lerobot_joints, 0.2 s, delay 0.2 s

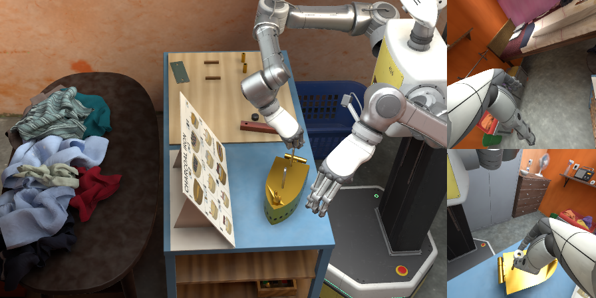R joints 96 20 -72 91 132 -71 -33, 435 166 188, -28 -20 -94, -55 84 -1, 9, tips 16 32 134, 17 66 136, 7 49 67, -11 47 60. L joints 54 117 -25 109 92 -91 57, 460 603 467, 0 0 -100, -77 -64 0, 104, tips 9 10 133, 25 -112 135, 7 -113 135, -11 -113 131. Torso joints 631. Base. Camera 797 1433 1446, -8 -70 -71, -100 8 3
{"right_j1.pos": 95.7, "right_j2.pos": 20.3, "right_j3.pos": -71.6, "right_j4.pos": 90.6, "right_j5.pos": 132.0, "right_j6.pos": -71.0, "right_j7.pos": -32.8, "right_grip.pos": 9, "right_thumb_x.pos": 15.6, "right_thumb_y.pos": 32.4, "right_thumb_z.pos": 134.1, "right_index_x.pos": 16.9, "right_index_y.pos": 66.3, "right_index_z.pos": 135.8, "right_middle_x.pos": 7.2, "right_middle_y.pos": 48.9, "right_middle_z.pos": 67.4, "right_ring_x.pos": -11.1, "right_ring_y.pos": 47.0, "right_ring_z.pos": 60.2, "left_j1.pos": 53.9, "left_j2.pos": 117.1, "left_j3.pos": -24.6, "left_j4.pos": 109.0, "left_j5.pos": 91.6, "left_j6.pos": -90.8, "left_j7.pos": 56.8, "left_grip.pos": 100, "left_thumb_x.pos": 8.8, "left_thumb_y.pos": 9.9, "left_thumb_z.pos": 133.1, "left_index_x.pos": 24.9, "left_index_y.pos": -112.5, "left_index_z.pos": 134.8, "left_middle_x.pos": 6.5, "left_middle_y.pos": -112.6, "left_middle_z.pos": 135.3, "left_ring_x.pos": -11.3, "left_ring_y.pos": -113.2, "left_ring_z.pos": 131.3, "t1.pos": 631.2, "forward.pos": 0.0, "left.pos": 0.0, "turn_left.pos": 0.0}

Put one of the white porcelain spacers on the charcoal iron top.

{"right_j1.pos": 95.1, "right_j2.pos": 20.1, "right_j3.pos": -72.0, "right_j4.pos": 90.9, "right_j5.pos": 131.3, "right_j6.pos": -70.6, "right_j7.pos": -32.9, "right_grip.pos": 0, "right_thumb_x.pos": 19.6, "right_thumb_y.pos": 39.6, "right_thumb_z.pos": 131.7, "right_index_x.pos": 18.0, "right_index_y.pos": 58.3, "right_index_z.pos": 133.6, "right_middle_x.pos": 7.1, "right_middle_y.pos": 48.4, "right_middle_z.pos": 67.8, "right_ring_x.pos": -11.1, "right_ring_y.pos": 46.4, "right_ring_z.pos": 60.3, "left_j1.pos": 53.9, "left_j2.pos": 117.1, "left_j3.pos": -24.6, "left_j4.pos": 109.0, "left_j5.pos": 91.6, "left_j6.pos": -90.8, "left_j7.pos": 56.8, "left_grip.pos": 100, "left_thumb_x.pos": 8.8, "left_thumb_y.pos": 9.9, "left_thumb_z.pos": 133.1, "left_index_x.pos": 24.9, "left_index_y.pos": -112.5, "left_index_z.pos": 134.8, "left_middle_x.pos": 6.5, "left_middle_y.pos": -112.6, "left_middle_z.pos": 135.3, "left_ring_x.pos": -11.3, "left_ring_y.pos": -113.2, "left_ring_z.pos": 131.3, "t1.pos": 631.3, "forward.pos": 0.0, "left.pos": -0.1, "turn_left.pos": 0.0}
